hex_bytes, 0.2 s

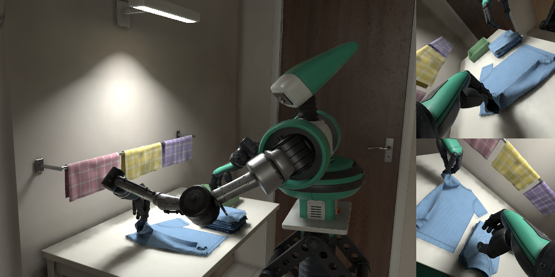R 57 433 1388, -1 100 0, -88 -1 48, 32, tips 15 23 124, 21 70 125, 4 70 125, -12 71 122, -28 73 109. L -224 491 1272, 8 99 14, -47 16 -87, 0, tips 13 -50 123, 22 -46 124, 0 -53 128, -13 -47 122, -28 -49 109. Base. Camera 1414, 0 15 99, 100 -1 0

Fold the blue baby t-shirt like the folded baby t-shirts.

800800800800800800AB180080080080080080080080080080080080080080080080282C7BD78F7FC7FDFFF800800800800800800800800800800800800800800800800800800
